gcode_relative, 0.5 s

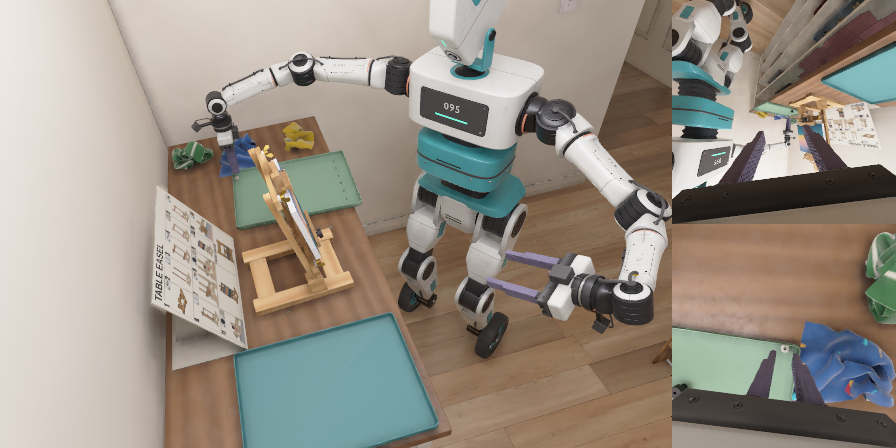R 430 -686 56, 0 1 -100, -60 -80 0, 29. L 465 329 237, -10 -92 -38, 98 -1 -22, 70. Base. Camera 1165 546 1042, -51 -52 -69, -65 75 -9

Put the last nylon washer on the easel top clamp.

T1 G91 G1 X0.5 Y-1.7 Z-2.6 A-0.1 B0.0 C0.1 S24.2
